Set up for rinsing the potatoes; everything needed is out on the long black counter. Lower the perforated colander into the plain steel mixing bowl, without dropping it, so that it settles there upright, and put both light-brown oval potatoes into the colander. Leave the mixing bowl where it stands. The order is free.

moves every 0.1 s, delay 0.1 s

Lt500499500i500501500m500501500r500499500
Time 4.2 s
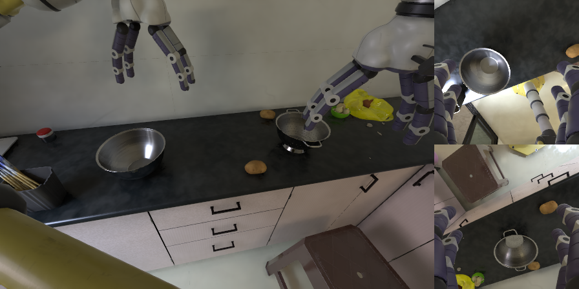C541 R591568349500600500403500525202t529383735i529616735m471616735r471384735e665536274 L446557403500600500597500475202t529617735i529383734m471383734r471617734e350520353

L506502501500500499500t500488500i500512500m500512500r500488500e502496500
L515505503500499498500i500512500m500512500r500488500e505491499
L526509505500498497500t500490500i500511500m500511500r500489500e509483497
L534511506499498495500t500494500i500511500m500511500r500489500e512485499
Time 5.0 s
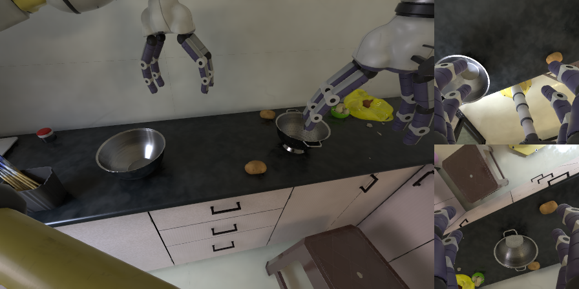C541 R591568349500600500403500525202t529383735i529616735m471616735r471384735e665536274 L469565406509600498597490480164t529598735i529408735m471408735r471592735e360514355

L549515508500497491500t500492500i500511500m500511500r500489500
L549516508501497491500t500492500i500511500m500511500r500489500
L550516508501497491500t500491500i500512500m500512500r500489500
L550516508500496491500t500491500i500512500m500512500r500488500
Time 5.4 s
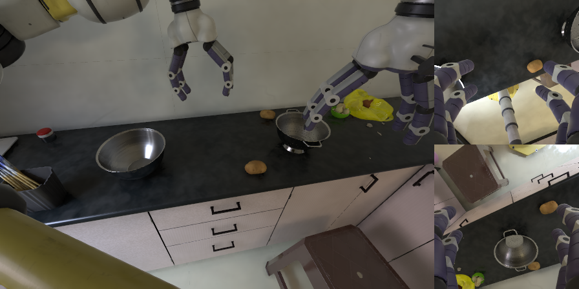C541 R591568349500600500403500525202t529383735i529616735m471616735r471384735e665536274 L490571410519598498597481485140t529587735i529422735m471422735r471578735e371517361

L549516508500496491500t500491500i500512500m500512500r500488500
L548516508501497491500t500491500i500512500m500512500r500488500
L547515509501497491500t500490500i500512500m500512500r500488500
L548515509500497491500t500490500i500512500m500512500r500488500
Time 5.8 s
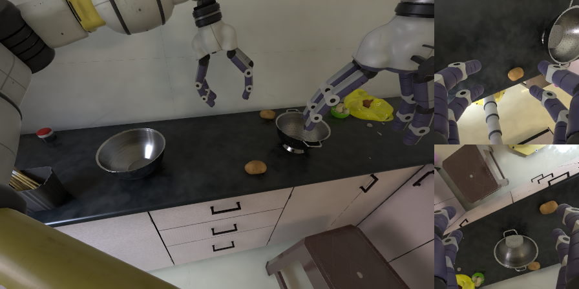C541 R591568349500600500403500525202t529383735i529616735m471616735r471384735e665536274 L512578413529596497595471490113t529575735i529437735m471437735r471564735e382522366

L547515510500497491500t500490500i500512500m500512500r500488500
L547516510501496491500t500489500i500512500m500512500r500488500
L548515509501496491500t500488500i500512500m500512500r500488500
L548515508501496491500t500488500i500505500m500505500r500495500
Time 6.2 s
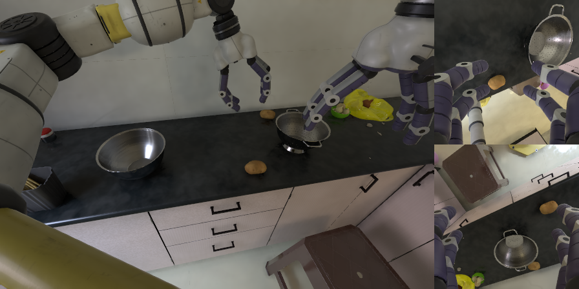C541 R591568349500600500403500525202t529383735i529616735m471616735r471384735e665536274 L533584417538592497592462495084t529561735i529451735m471451735r471549735e394527370

L546519507501496491500t500488500i500505500m500505500r500495500e519514506
L543524507501497492500t500487500e518516505
L537530505501498493500t500497499i500506499m500506499r500494499e516519505
L530535504501498495500t500492497i500515496m500515496r500485496
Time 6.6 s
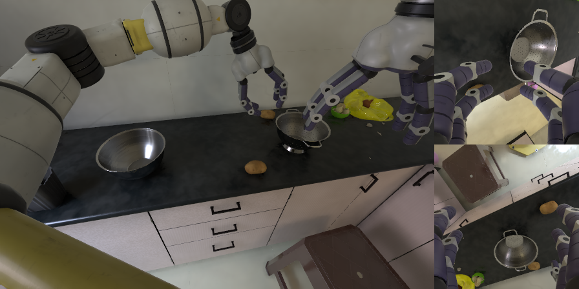C541 R591568349500600500403500525202t529383735i529616735m471616735r471384735e665536275 L552593420546589498589454499062t529545735i529457735m471457735r471543735e406533372

L521535502t500496499i500505499m500505499r500495499
L514528501t500490499i500509498m500509498r500491498
L507519500t500500501i500491502m500491502r500508502
L502508500t500502501r500508502
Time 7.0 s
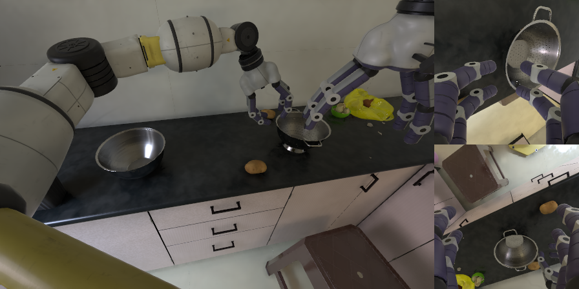C541 R591568349500600500403500525202t529383735i529616735m471616735r471384735e665536275 L561606420549587499587451500045t529538733i529467732m471467732r471533733e412540374

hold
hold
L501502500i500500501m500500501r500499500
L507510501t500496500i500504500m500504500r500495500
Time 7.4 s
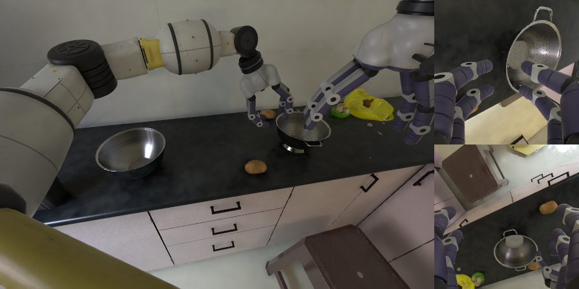C541 R591568349500600500403500525202t529383735i529616735m471616735r471384735e665536274 L561606421550587500587450500057t529541734i529458734m471458734r471541735e411541374

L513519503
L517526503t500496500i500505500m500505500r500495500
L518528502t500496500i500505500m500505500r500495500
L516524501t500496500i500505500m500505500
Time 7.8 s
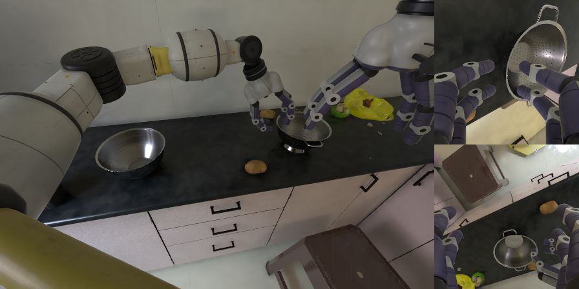C541 R591568349500600500403500525202t529383735i529616735m471616735r471384735e665536274 L567615421549587499587451500048t529537734i529463734m471463734r471536735e416545374

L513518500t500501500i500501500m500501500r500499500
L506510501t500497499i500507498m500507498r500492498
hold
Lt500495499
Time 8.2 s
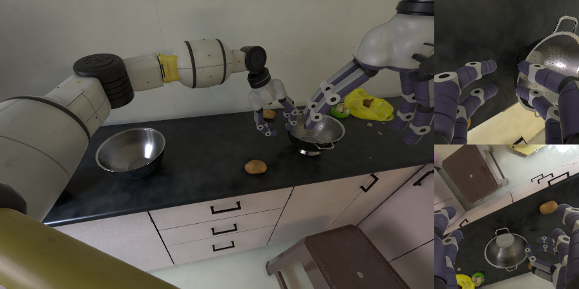C541 R591568349500600500403500525202t529383735i529616735m471616735r471384735e665536275 L571621422550587499587450500040t530534734i529469734m471469734r471532734e421549375

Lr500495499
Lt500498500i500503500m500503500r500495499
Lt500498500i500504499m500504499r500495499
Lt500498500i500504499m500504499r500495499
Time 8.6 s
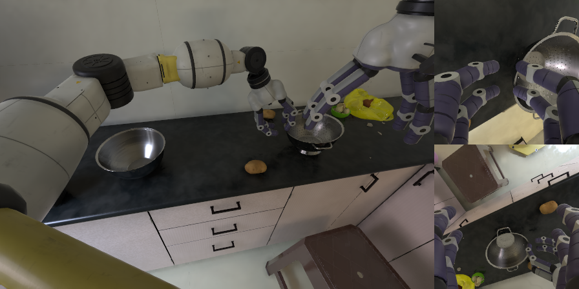C541 R591568349500600500403500525202t529383735i529616735m471616735r471384735e665536274 L571621422550587500587450500031t530530733i529473733m471473733r471527733e421549375

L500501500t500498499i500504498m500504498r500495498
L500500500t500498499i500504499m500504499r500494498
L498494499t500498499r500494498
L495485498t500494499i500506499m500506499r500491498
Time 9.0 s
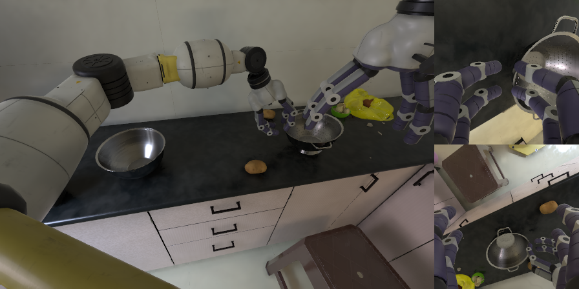C541 R591568349500600500403500525202t529383735i529616735m471616735r471384735e665536274 L571621422550587500587450500024t530527732i529478731m471478731r471524732e421549375

L491473497i500506499m500506499r500491498
L487467496t500494500i500507499m500507499r500491498e486480498
L485467496t500496500i500505499m500505499r500494499
L486473497500500500500t500495499i500506499m500506499r500494499
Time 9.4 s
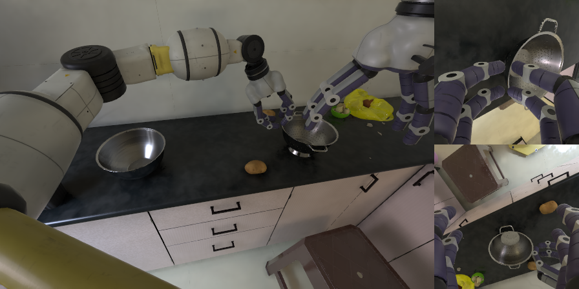C541 R591569349500600500403500525202t529383735i529616735m471616735r471384735e665537274 L567611420550587501587450500010t530521731i529485730m471485730r471514730e417545374

L492486498t500502503i500495505m500495505r500505505
L498496500t500503503i500494505m500494505r500506505
Lt500502503i500496504m500497504r500503504
Lt500497501i500503501m500503501r500498501
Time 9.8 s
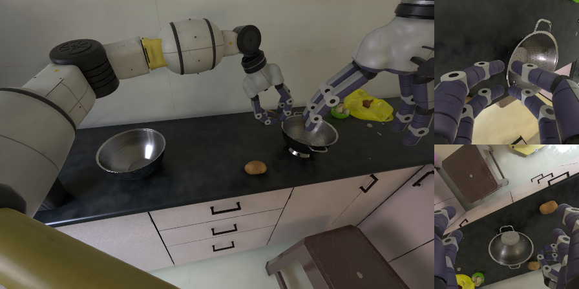C541 R591569349500600500403500526202t529383735i529616735m471616735r471384735e666537274 L564605420550587501587450500014t530521734i529482734m471482734r471517734e413541374

Lt500496500r500496500
Lt500495500i500505500m500505500r500495500
Lt500495500i500505500m500505500r500495500
Lt500496500i500505500m500505500r500495500
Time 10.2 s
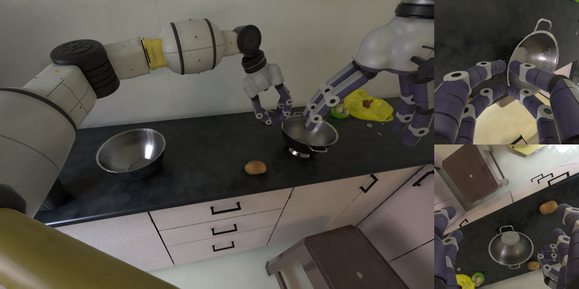C541 R591569349500600500403500525202t529383735i529616735m471616735r471384735e665537274 L564606420550587500587450500004t530516734i529486735m471487735r471513735e413541374

L502503498t500512500i500485500m500485500r500516500
L505509494t500521500i500477500m500479499r500521499
L510515490500501500500t500518500m500479500r500521500
L513519489r500512500
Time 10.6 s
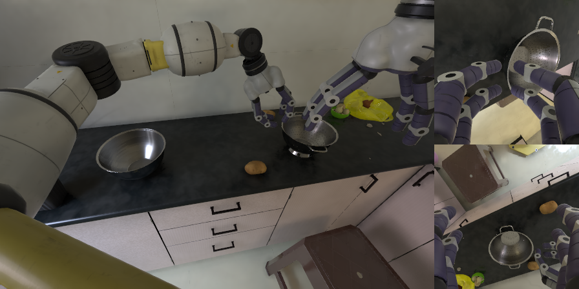C541 R591569349500600500403500525202t529383735i529616735m471616735r471384735e666537274 L565608418550587500587450500032t530530735i529473735m471473734r471526734e414542374

L515522492i500496500
L516525496
L514524499
L513521499
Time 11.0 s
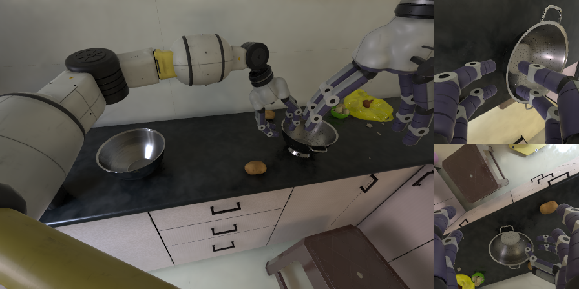C541 R591569349500600500403500525202t529383735i529616735m471616735r471384735e665537274 L572618415550587500587450499043t530534734i529466735m471466735r471534734e419546374

L508513499
L503506499
hold
hold
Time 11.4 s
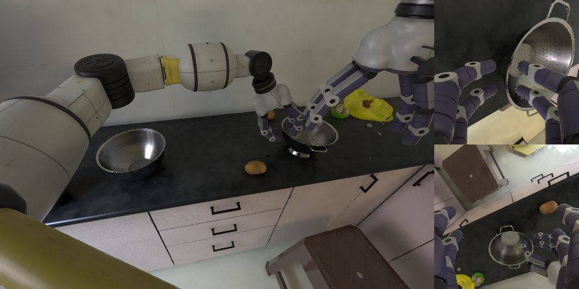C541 R591569349500600500403500525202t529383735i529616735m471616735r471384735e665537274 L575623415550587500587450499043t530534734i529466735m471466735r471535734e422549375

hold
Lt500495500i500505500m500506500r500495500
hold
Lt500495500i500505500m500506500r500495500
Lt500495500i500505500m500506500r500495500
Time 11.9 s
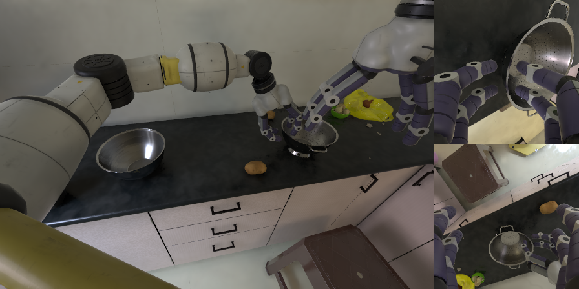C541 R591569349500600500403500525202t529383735i529616735m471616735r471384735e666537274 L575623415550587500587450499036t530531734i529469735m471470735r471531734e422549375

Lt500495500i500505500m500506500r500495500
Lt500495500i500505500m500506500r500495500
Lt500495500i500505500m500506500r500495500
Lt500495500i500505500m500506500r500495500
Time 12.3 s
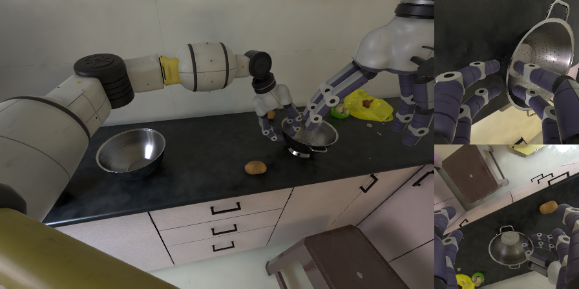C541 R591569349500600500403500525202t529383735i529616735m471616735r471384735e666537274 L575623415550587500587450499024t530525734i529475735m471476735r471526734e422549375

Lt500495500i500505500m500506500r500495500
Lt500495500i500505500m500506500r500495500
Lt500495500i500505500m500506500r500495500
Lt500495500i500505500m500506500r500495500
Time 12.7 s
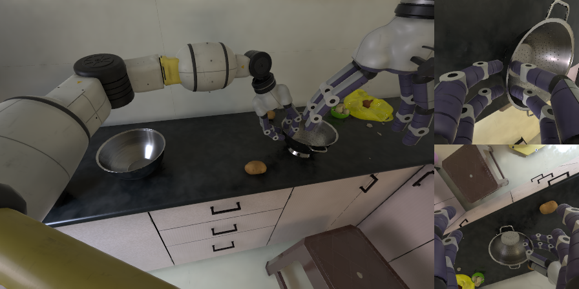C541 R591569349500600500403500525202t529383735i529616735m471616735r471384735e666537274 L575623415550587500587450499012t530518734i529480735m471483735r471520735e422549375

Lt500501500i500505500m500506500r500501500
Lt500502500i500505500r500501500
Li500505500
Lt500495498i500505498m500506497r500494498
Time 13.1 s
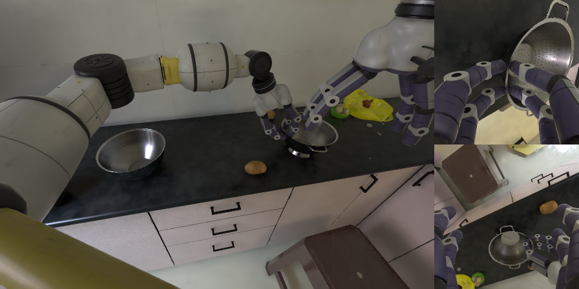C541 R591569349500600500403500525202t529383735i529616735m471616735r471384735e666537274 L575623415550587500587450499005t530518735i529487735m471490735r471519735e422549375

L500496500t500487495i500514493m500516492r500482493
L499488499t500481491i500524487m500526486r500472487
L497478499t500480491i500527486m500529485r500470486
L492469498
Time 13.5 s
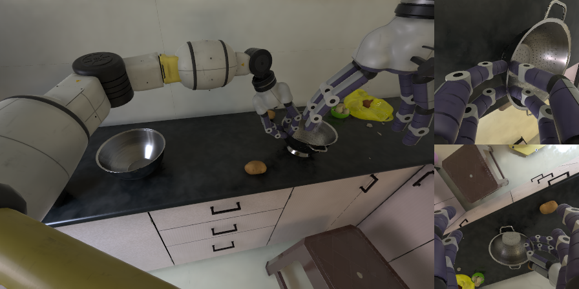C541 R591569349500600500403500525202t529383735i529616735m471616735r471384735e665537274 L574620414550587500587450499000t529515734i529489733m471492734r471517734e421548374

L489465498e489480497
L486467498
L488477498
L495489499
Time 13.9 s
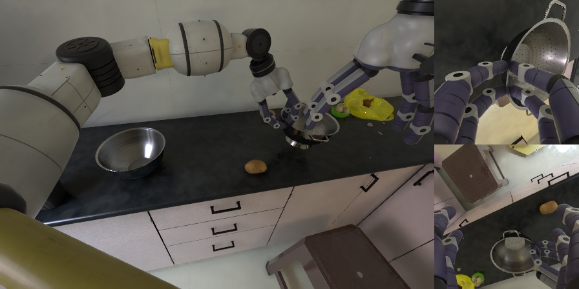C541 R591568349500600500403500525202t529383735i529616735m471616735r471384735e665536274 L569606414549587500587451499000t529514734i529490733m471492734r471517734e418540373

L499497500
hold
hold
hold
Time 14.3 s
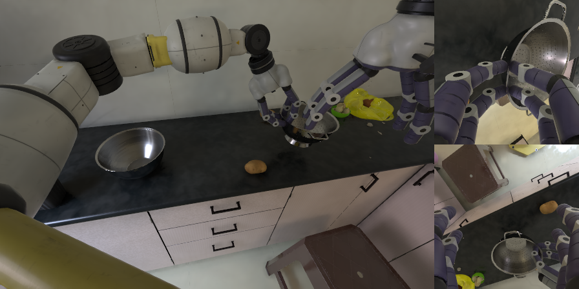C541 R591568349500600500403500525202t529383735i529616735m471616735r471384735e665536274 L569605414549587500587451499000t529514734i529490733m471492734r471517734e417538373

L489495500500503498500
L477490500500507498500
L464485501500511498500
L457482500500514499500
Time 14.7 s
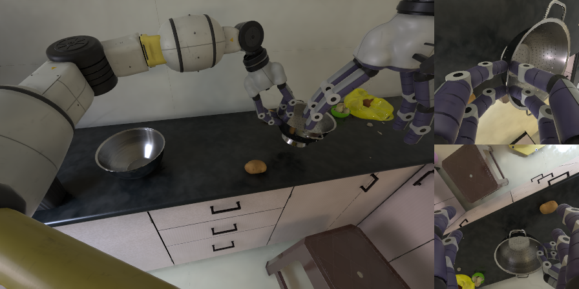C541 R591568349500600500403500525202t529383735i529616735m471616735r471384735e665536274 L562602413549587497587450493000t529514734i529490733m471492734r471517734e413539373

L451481500500516499500
L449481501499517500500
L448481501499517500500e474499498
L447480501499517500500
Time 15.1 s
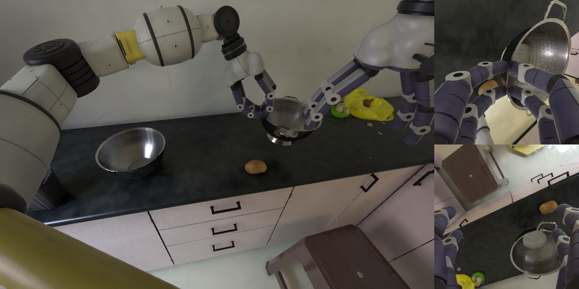C541 R591568349500600500403500525202t529383735i529616735m471616735r471384735e665536274 L541594413548587487583451473000t529514734i529490733m471492734r471517734e399541373

L447480499499517500500
L448482499499517501500
L449484500499517501500
L448484500499518501500
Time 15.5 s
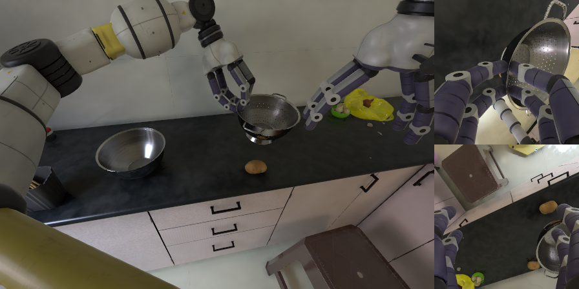C541 R591568349500600500403500525202t529383735i529616735m471616735r471384735e665536274 L519587413543587477573451453000t529514734i529490733m471492734r471517734e387540372

L446486499499518501500e487496497
L447489499499518501500e488495497
L448492498499518502500
L447495498499518502500
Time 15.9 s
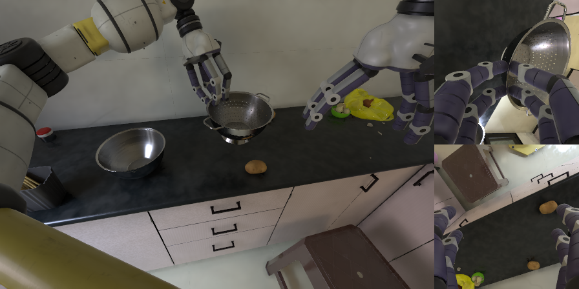C541 R591568349500600500403500525202t529383735i529616735m471616735r471384735e665536274 L495581412535588467558452434000t529514734i529490733m471492734r471517734e378540370

L447496498499518501500i500525487m500527486
L445496498499519501500e489497497
L445496498499519502500e488485493
L446497497499518502500e487474491
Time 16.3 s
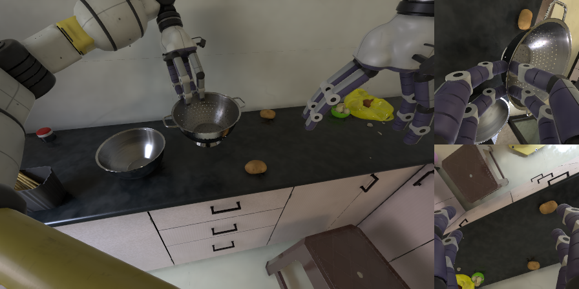C541 R591568349500600500403500525202t529383735i529616735m471616735r471384735e666536274 L472580411525588461539454421000t529514734i529490733m471492734r471516734e371540367

L445497498499518502500e487469488
L446496499499518502500e489468487
L446496500500518502500e491469487
L447494500500518502500e491470486
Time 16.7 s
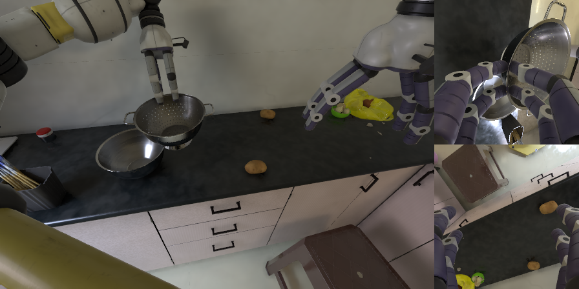C541 R591568349500600500403500525202t529383735i529616735m471616735r471384735e665536274 L449579411513589456517454413000t529514734i529490733m471492734r471516734e363529362

L444494498500519502500e491470485
L445496498500518502500e491469484
L452505498500515503500e490480487
L462514498500512503500i500524488r500470485e489494492
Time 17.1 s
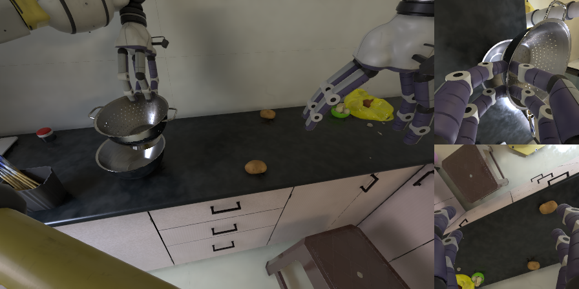C541 R591568349500600500403500525202t529383735i529616735m471616735r471384735e665536274 L425578411501589455494455411000t529514734i529490733m471492734r471516734e356517355

L478521499500507502500e493504498
L492522499499503502500e498507502
L498513500
L500503500
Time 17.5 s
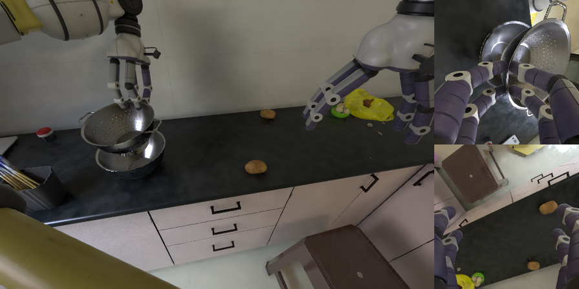C541 R591568349500600500403500525202t529383735i529616735m471616735r471384735e665536274 L417587410495590456486456411000t529514734i529490733m471492734r471516734e351518352

hold
hold
hold
hold
L500510499498500501500
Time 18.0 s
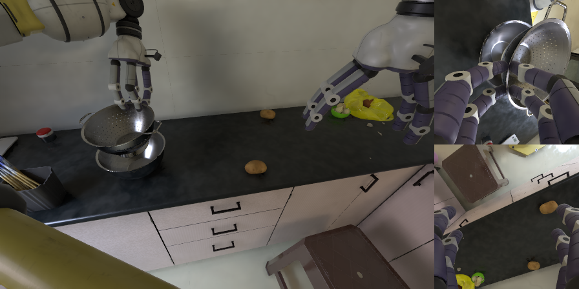C541 R591568349500600500403500525202t529383735i529616735m471616735r471384735e665536274 L417587410495590456487456411000t529514734i529490733m471492734r471516734e352518352

L500522499
L500531500
L500534500e497511503
L500533499e497510503
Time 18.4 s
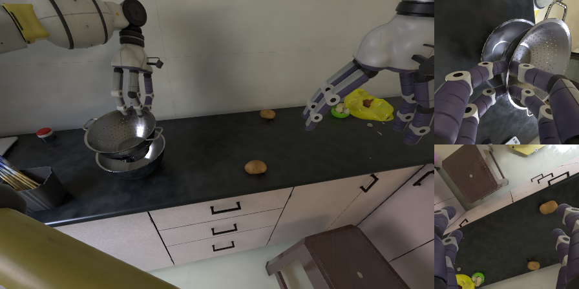C541 R591568349500600500403500525202t529383735i529616735m471616735r471384735e665536274 L417595410494589455487455412000t529514734i529490733m471492734r471516734e351522353

L500530499e497510503
L500524500i499523489m499527486r499470485e498510502
L500518500e499508501
L500513500e499506501
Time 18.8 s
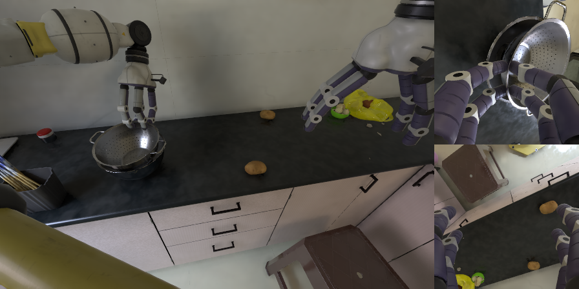C541 R591569349500600500403500525202t529383735i529616735m471616735r471384735e666537274 L417610410493589455487455412000t529514734i529490733m471492734r471516734e350526355

L500509500e499504501
L500504500e500502500
hold
hold
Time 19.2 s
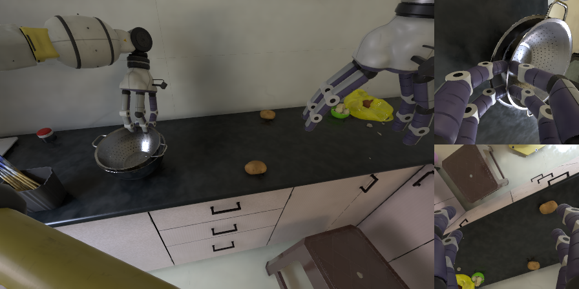C541 R591568349500600500403500525202t529383735i529616735m471616735r471384735e665536274 L417614410494589455487455412000t529514734i529490733m471492734r471516734e350528355

L500499500
Lt501486493i499518492m499521490r499477489
L500499501t500495498i500506498m500507497r500492497
L500497502t500501500i500499500m500499500r500501500
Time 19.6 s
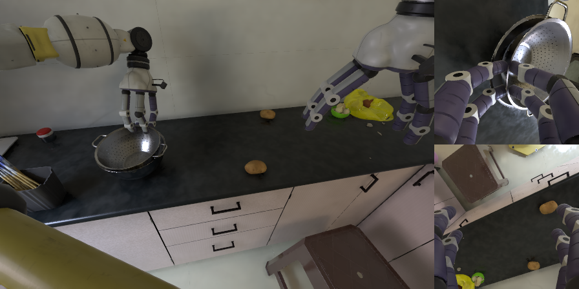C541 R591568349500600500403500525202t529383735i529616735m471616735r471384735e665536274 L417614410494589455487455412000t529514734i529490733m471492734r471516734e349528355

L501495503t500503500i500497500m500497500r500503500
L501495504t500504499i500495500m500495500r500504499
L501496505500500501500t500515499i500482500m500479499r500514499
L500497506t500512500i500481500m500477499r500511500
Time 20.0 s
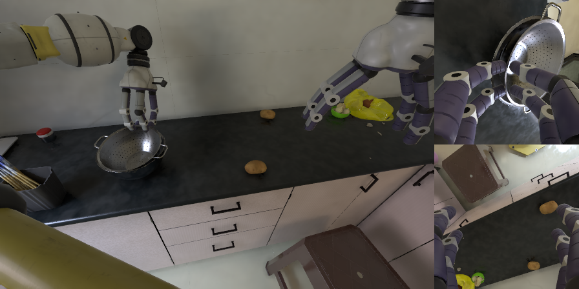C541 R591568349500600500403500525202t529383735i529616735m471616735r471384735e665536274 L417612411494589455487455412006t529518734i529486734m471488734r471520734e351528356

L500495506t500507501i500485501m500481500r500507501
L501493505500500500500i500496501m500495501
L502488505i500501501m500503501r500499500
L501482505
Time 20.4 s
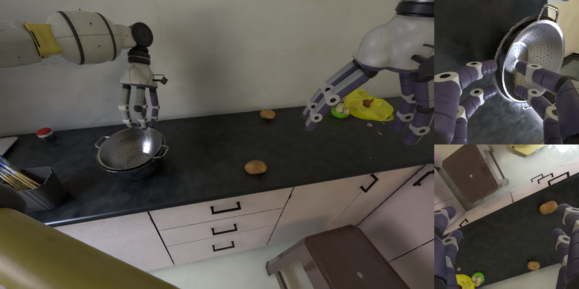C541 R591568349500600500403500525202t529383735i529616735m471616735r471384735e665536274 L417610413494589455488454412035t529529734i529468734m471466734r471530735e353527357

L501477504e506489499
L500476503i500501500e506488499
L500478503
L500484502
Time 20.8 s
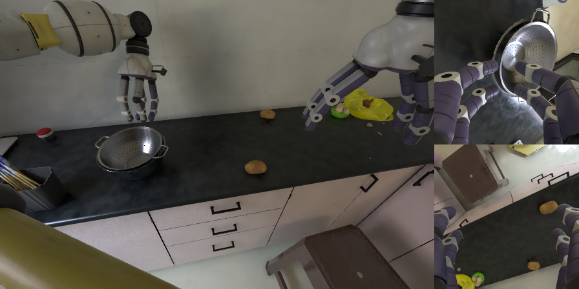C541 R591568349500600500403500525202t529383735i529616735m471616735r471384735e665536274 L418601415494589455488455412033t529529735i529470735m471470735r471529734e355523357

L501491501
hold
hold
hold
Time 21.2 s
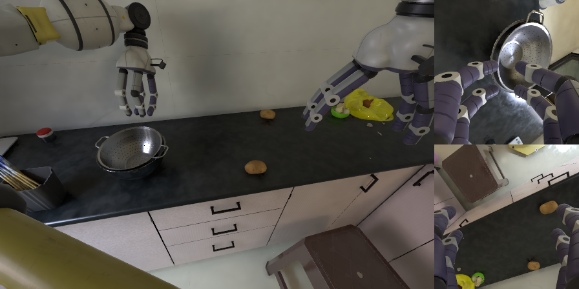C541 R591568349500600500403500525202t529383735i529616735m471616735r471384735e665536274 L418596416494589455488455412033t529529735i529471735m471470735r471529734e356522356

L510501504502497499500t500506500i500494500m500494500r500506500
L521502508504494497500t500518500i500482500m500482500r500518500
L532503512506491496500t500528500i500471500m500471500r500529500
L539504515508488496500t500532500i500465500m500465500r500535500e506496501
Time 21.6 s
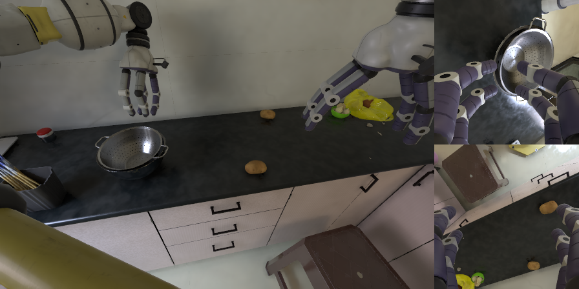C541 R591568349500600500403500525202t529383735i529616735m471616735r471384735e665536274 L422597418497590457491457410047t529537735i529464735m471464735r471536735e357522357

L544504516509487495500t500526500i500472500m500472500r500528500e505495501
L548503516510486493500e502497500
L551504518511485493500e501498500
L549505519511486493500e501498500
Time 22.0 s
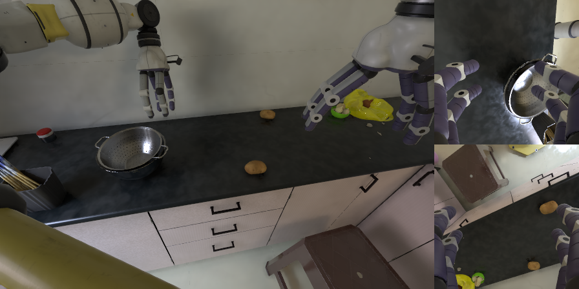C541 R591568349500600500403500525202t529383735i529616735m471616735r471384735e665536274 L442599425510594468506468406117t529571735i529429735m471428735r471571735e361520358

L549505519511486492500e500498499
L549507518511485492500e499499499
L548507519511485492500e500499500
L549505520511486491500e502498500
